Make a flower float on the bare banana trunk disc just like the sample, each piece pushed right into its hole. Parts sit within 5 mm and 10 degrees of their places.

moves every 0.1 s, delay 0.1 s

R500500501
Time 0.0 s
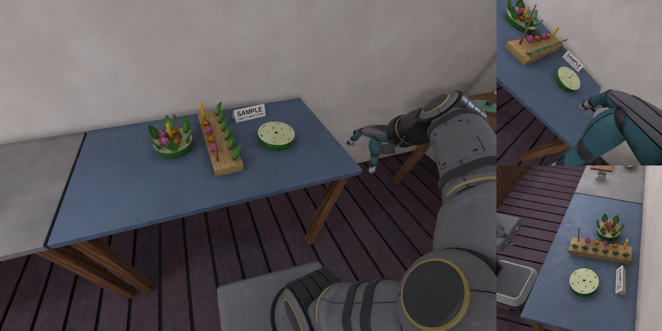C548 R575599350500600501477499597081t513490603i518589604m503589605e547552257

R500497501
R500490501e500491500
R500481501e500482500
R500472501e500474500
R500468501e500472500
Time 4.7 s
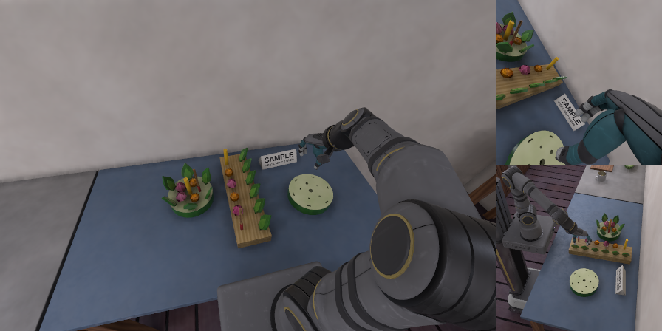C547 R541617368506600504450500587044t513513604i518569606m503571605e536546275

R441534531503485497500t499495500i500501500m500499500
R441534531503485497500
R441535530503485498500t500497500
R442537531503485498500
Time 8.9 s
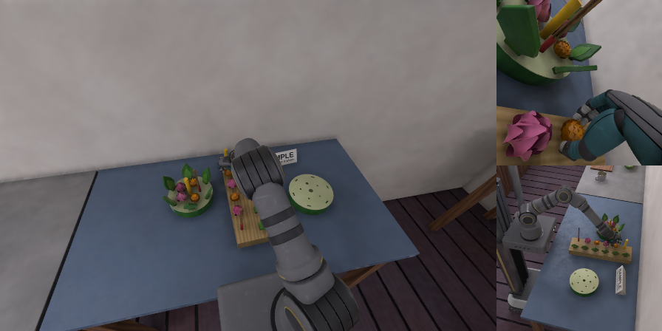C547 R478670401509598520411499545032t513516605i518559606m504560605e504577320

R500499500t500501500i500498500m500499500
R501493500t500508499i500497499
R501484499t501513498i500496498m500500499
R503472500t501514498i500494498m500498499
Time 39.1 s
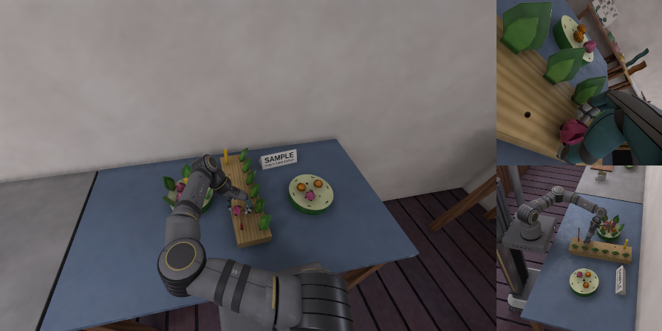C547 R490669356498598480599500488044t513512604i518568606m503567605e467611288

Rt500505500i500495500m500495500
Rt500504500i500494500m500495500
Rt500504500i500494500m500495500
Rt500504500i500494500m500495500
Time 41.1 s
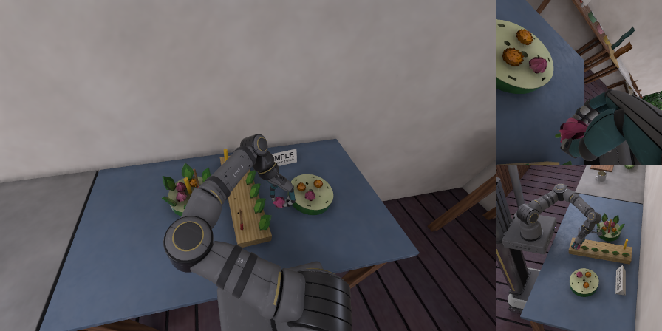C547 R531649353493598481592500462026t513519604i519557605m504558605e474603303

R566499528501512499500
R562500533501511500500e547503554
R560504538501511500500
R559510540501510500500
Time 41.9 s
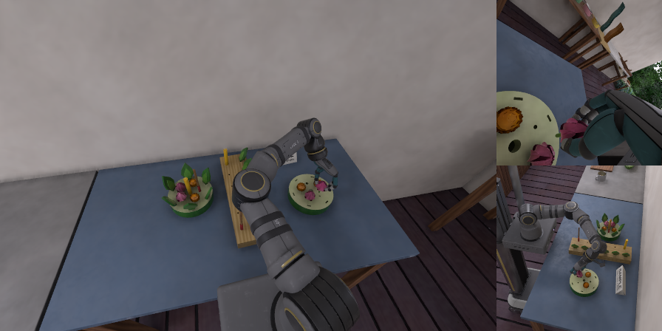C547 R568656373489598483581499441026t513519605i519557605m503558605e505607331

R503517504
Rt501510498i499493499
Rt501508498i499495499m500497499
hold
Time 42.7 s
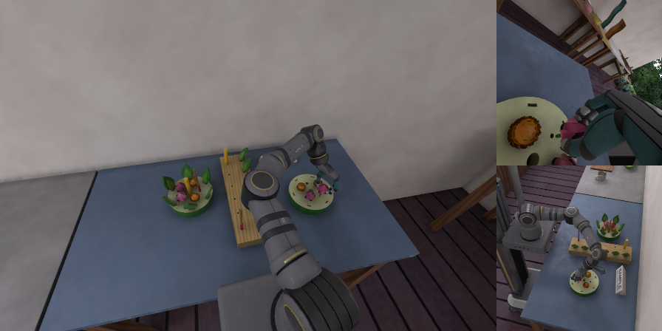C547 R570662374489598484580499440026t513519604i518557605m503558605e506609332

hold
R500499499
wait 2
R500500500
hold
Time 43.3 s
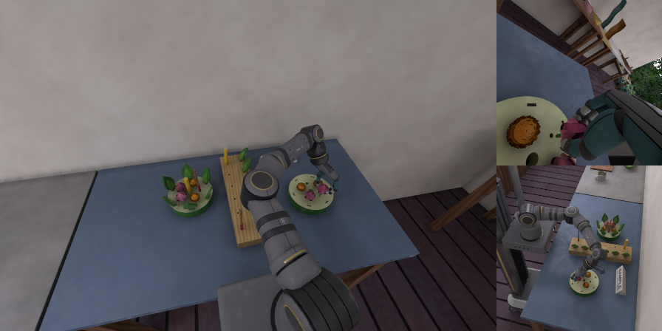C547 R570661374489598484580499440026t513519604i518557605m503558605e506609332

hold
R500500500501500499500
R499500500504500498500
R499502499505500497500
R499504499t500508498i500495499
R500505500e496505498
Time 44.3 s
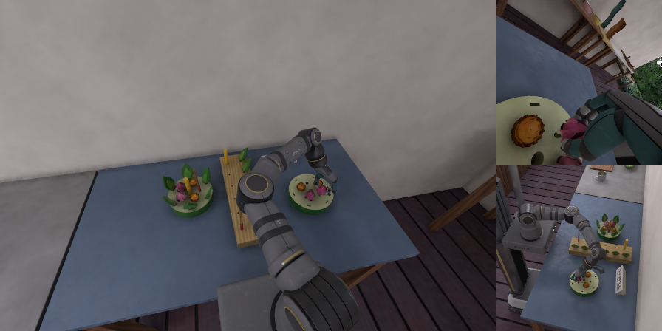C547 R569664374492599489580500440026t513519604i518557605m503558605e503611331

R500500500
R500499500t500509499i499494499
hold
hold
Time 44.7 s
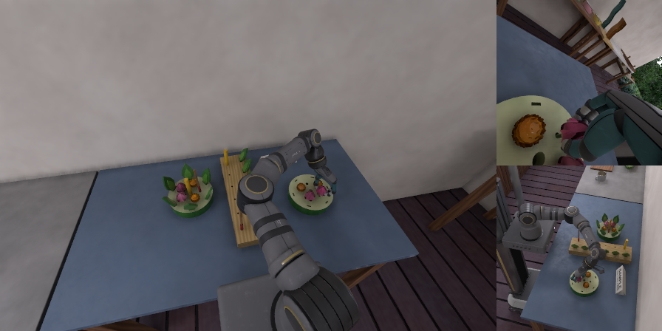C547 R570665375492599489580500440026t512519604i518557606m503558605e503611331

hold
hold
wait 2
R501499500
R502498499
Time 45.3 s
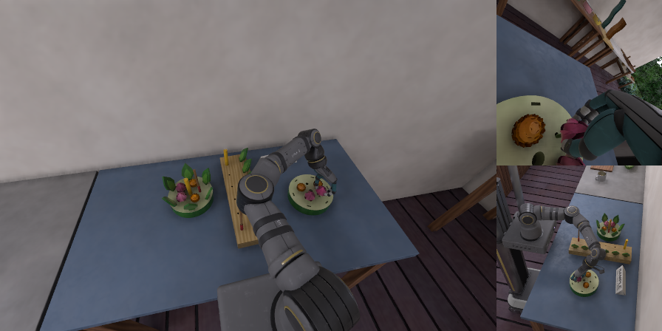C547 R570665374492599489580500440026t512519604i518557606m503558605e503611331

R503497499
R503499498500500501500
R502501499
R501504499
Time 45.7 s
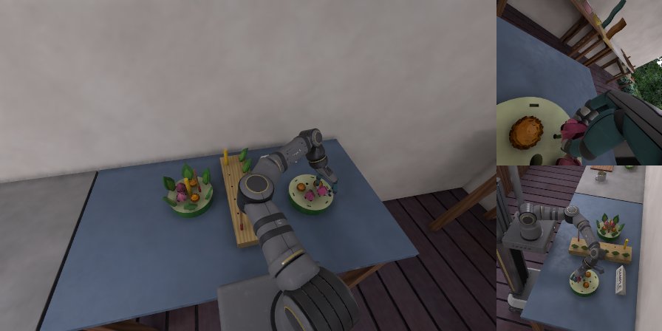C547 R570664374491599489580500440026t512519605i518557606m503558605e503611331

R500506500
R500506500
R500499500
Rt502510498
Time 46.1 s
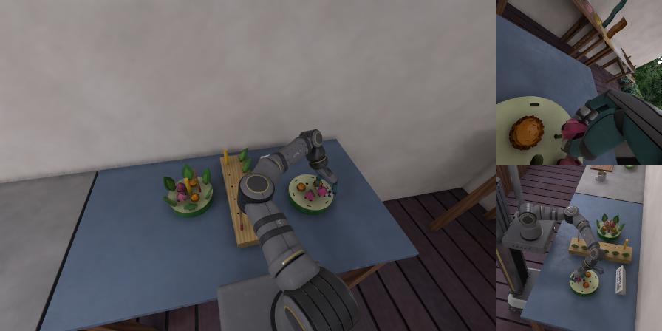C547 R570665374491599489580500440026t512519604i517557606m503558605e503611331

hold
hold
hold
hold
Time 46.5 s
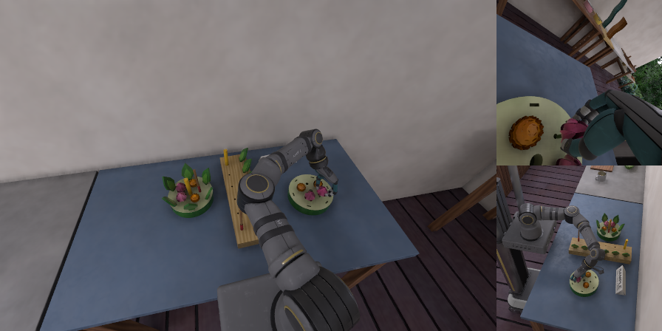C547 R570664374491599489580500440026t513519604i518557606m503558605e503611331

Rt500508498
hold
R501499499
R501498499502500499500
R501498498504500499500
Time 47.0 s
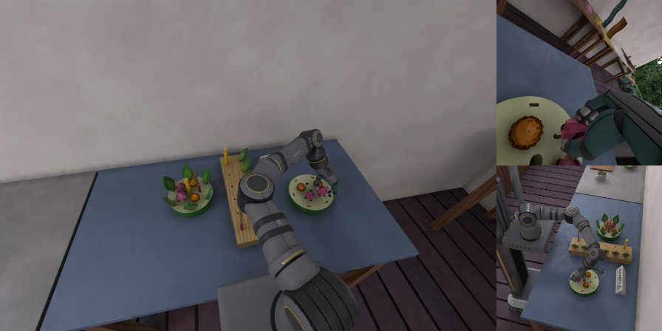C547 R570664374491599489580501440026t512519604i518557606m503558605e503611331

R501500499504500499500
R500502500
R501505500
R501507500
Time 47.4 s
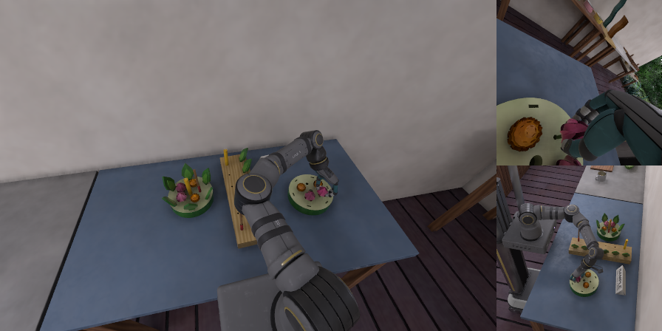C547 R570665374492599493580502440026t512519604i517557606m503558605e502610330

R501508500
R500499500t501510498i500494498
hold
Ri500496499m501496499
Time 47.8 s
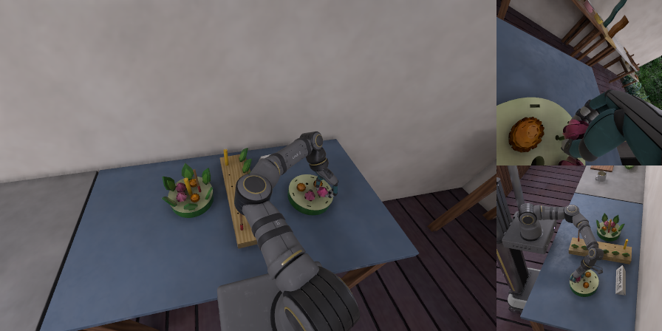C547 R571665374492599493580502440025t512519604i518555605m503558605e502610330

hold
hold
hold
Rt501508499i499497499m500496499
R500499501
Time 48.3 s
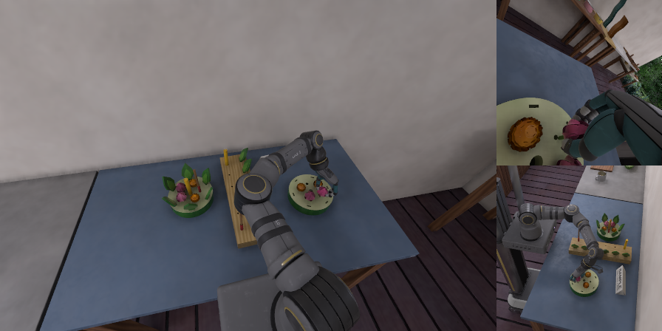C547 R570665374492599493580502440025t512519604i518555605m504558605e502610330

R500497501500500499500
R500496502501500497500
R500498502501500496500
R500502502
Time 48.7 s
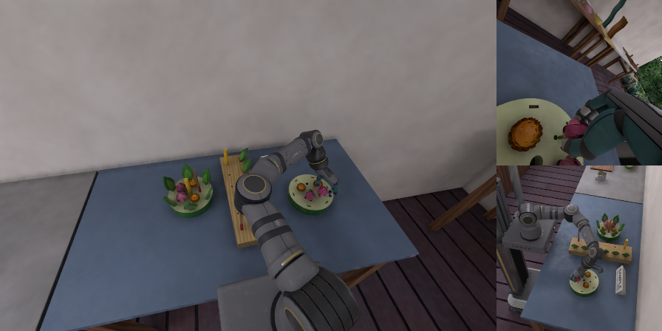C547 R570664374494600493580501440025t513519604i517556605m503558605e501610330

R501505501
R501506500
R501507500
R501507500
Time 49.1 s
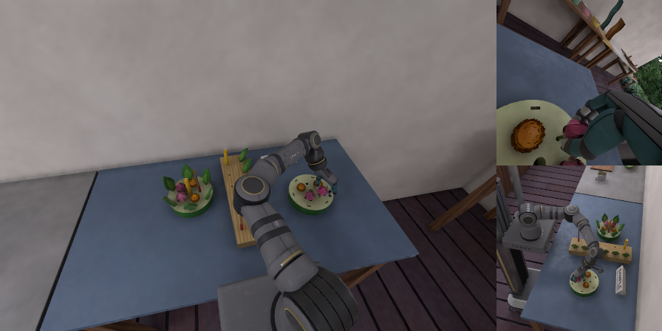C547 R571665374496600493580499440025t513519604i517556605m503558605e501611330

R500507500
R500506500
R500506500
R500506500
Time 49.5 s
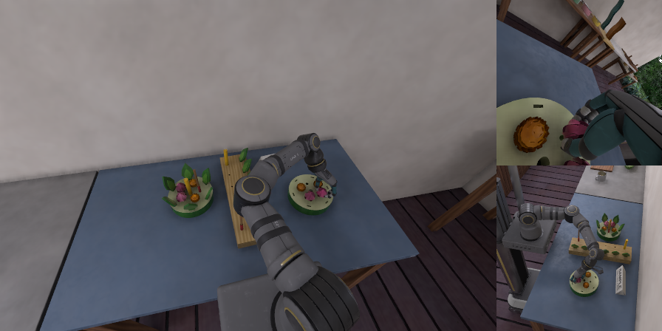C547 R571668374496600493580499440025t513519604i517556605m503558605e501612330

R500507500
R500507500
R500506500
hold
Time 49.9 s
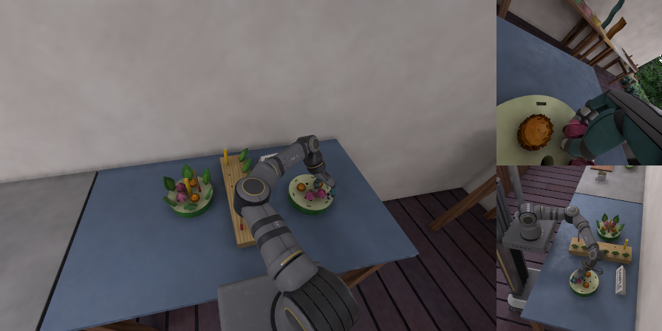C547 R570670374496600493580499440025t513519604i517556605m503558605e501613330

hold
R500500500t500510498i500495499
hold
Rm500495499
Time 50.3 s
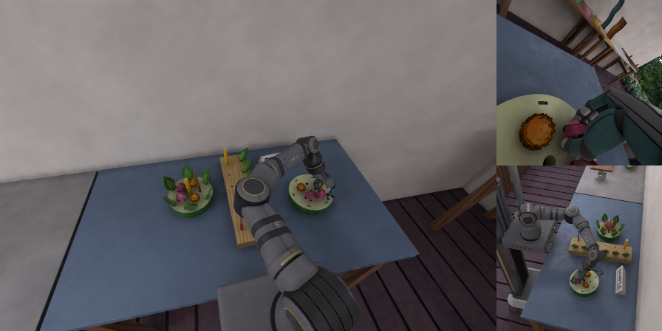C547 R570670375496600493580499440025t513519604i517555605m503558605e501613330

hold
hold
hold
R501500499t500509498i500496499m501496498
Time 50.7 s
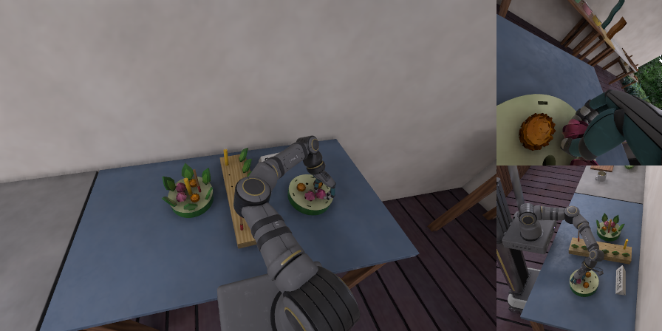C547 R570670375496600493580499440025t513519604i518555605m503558605e501613330

R501499499t500504500i500498500m500498500
Rt500499500i500501500m500501500
R501498499t500499500
R500494499t500499500i500502500m500502500
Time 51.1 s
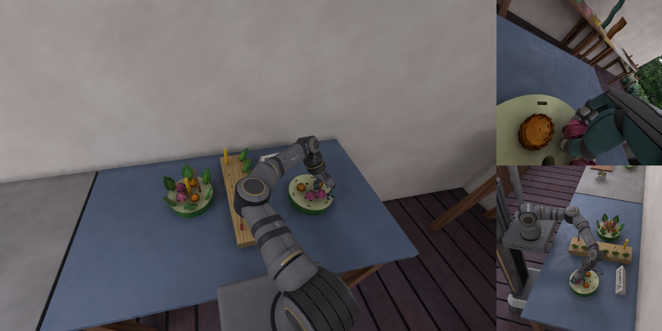C547 R571670374496600493580499440028t513517605i518556605m503559605e501613330

R499487500t500498500i500503500m500503500
R496476501501499501500t500496500i500505500m500505500
R491468501502496502500t500492500i500511500m500509500
R480468502504491504500t500494500m500507500
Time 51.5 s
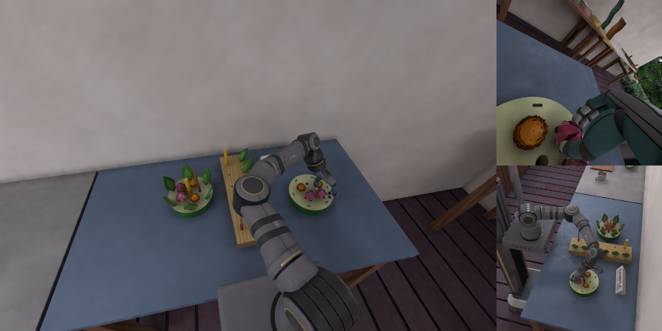C547 R569664374495600494581501441037t513514605i518562605m503564605e500609329

R469473501505486505500
R459480502506482507500e468480476
R454484502506480508500e468481473
R453487503505479510500e472482473
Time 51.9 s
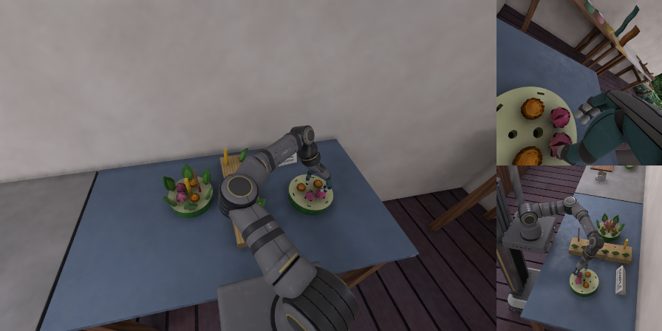C547 R557656375489599499590510457046t513510605i518568605m503569605e490602322

R455489504505479510500e477478473
R457490504504479510500e482480476
R457491503504479511500
R455492502503479511500
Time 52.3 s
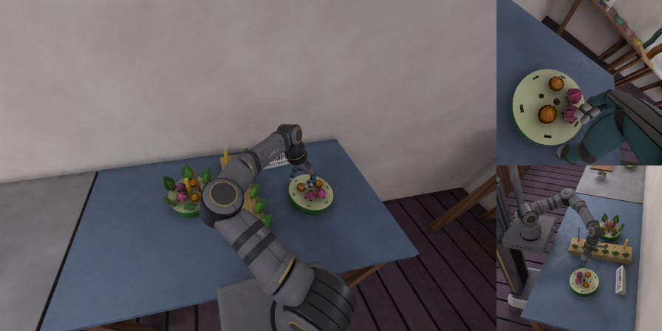C547 R542652376478597500596522480046t513510605i518568605m503569605e483596314

R452493502503479511500
R452494503502479511500
R453496504502480511500
R456499504501481511500e496488486
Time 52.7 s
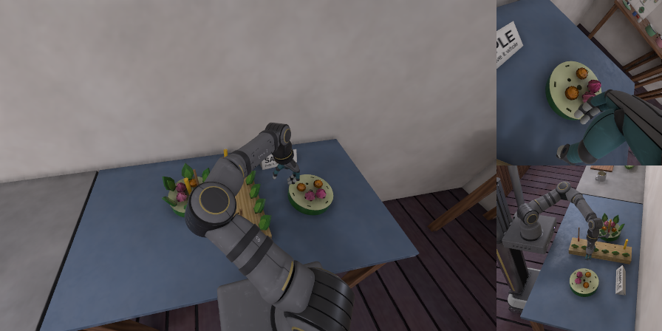C547 R526650377466594496594534504046t513510605i518568605m503569605e480589306

R459501504500483510500
R467504502500487507500
R476506500500491505500
R487505499
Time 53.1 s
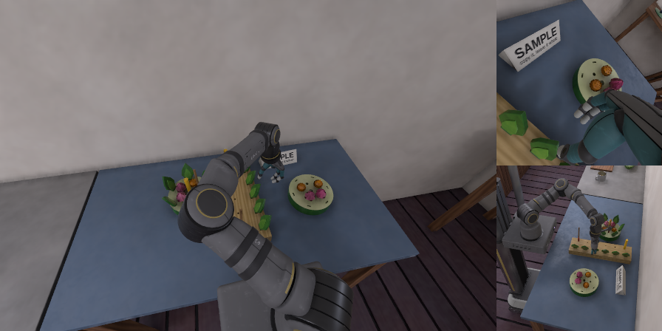C547 R514651377459591491589542519046t513510605i518568605m503569605e479587303

hold
hold
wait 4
R502500501
hold
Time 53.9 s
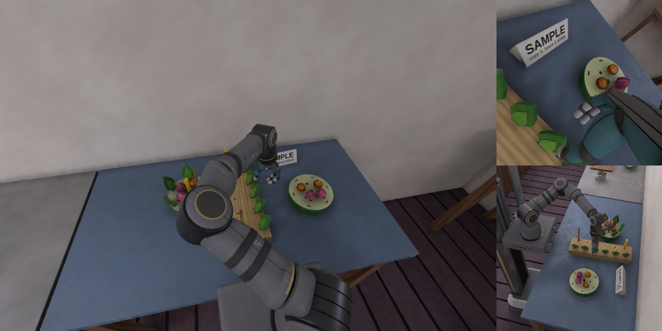C547 R512652377458590490588543521046t513510605i518568605m503569605e479586303

hold
hold
hold
R499503499t500506500i500494500m500494500
R496508498500499499500i500490500m500489500
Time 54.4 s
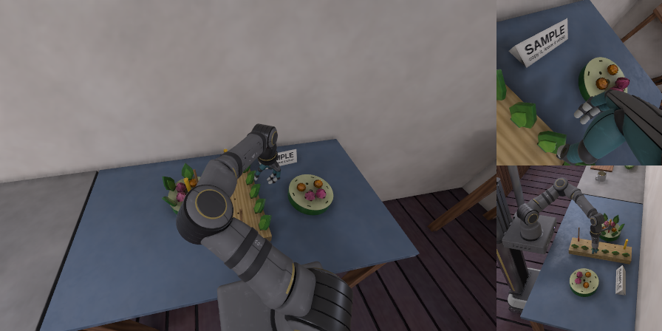C547 R512652377458590490588543521044t513511605i518567605m503568605e479586303

R492517498t500506500i500495500m500495500
R489523498t500505500i500495500m500495500
R489522497t500504500
R491518497t500501500i500498500m500499500
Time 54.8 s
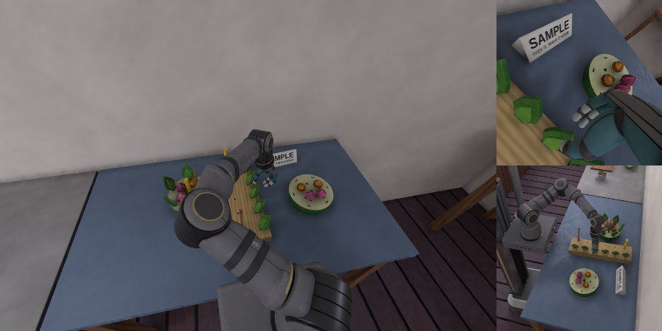C547 R509658376459591489588542522030t513518605i518559605m503560606e477589302

R495510498t500506499i500495499m500497499
Rt500502500i500499500m500499500
Rt500505499i500497499m500497499
Rt499500500i500502500m501500500
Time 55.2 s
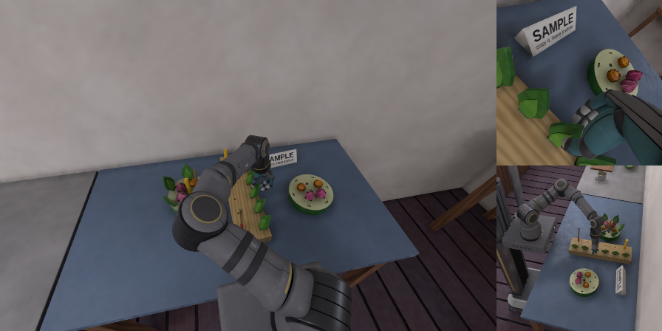C547 R508661376459591490588542522023t513522604i518557605m504557605e477590301

Rt500499500
Rm500501500
Rt500504500i500497500m500496500
hold
Rt500505500i500496500m500496500
Rt500504500i500496500m500496500
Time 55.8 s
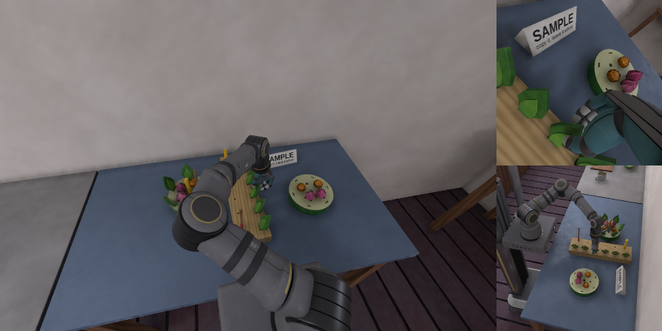C547 R508661376459591490588542522017t513525604i518555605m504554605e477590301

Rt500504500i500496500m500496500
Rt500504500i500496500m500496500
Rt500504500i500496500m500495500
Rt500504500i500496500m500495500
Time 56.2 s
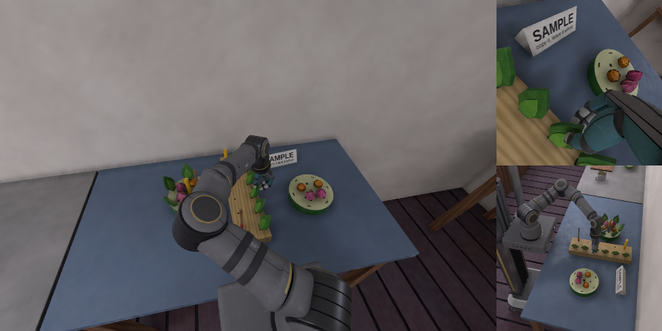C547 R508661376459591490588542522008t513529604i518550605m504549605e477590301

Rt500504500i500496500m500495500
Rt500499500i500496500m500501500
R501497500t500502499i500499500m500499499
R501491500t500507498i500498499m500498499
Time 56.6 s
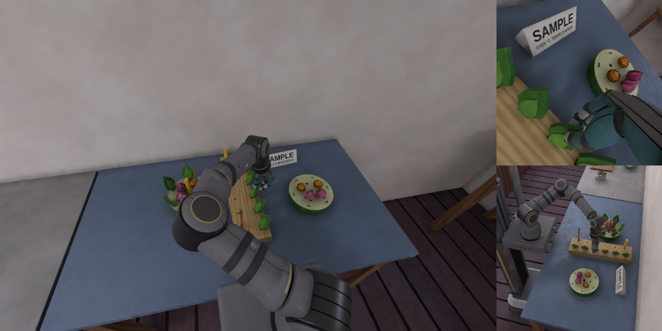C547 R508661376459591490588542522007t513529605i518547606m504548605e477589301

R504482501t501511496i499496498m500496498e501496499
R509473502e503492500
R523469503500500499500t501509497e507490505
R541471505i500495498e513488512
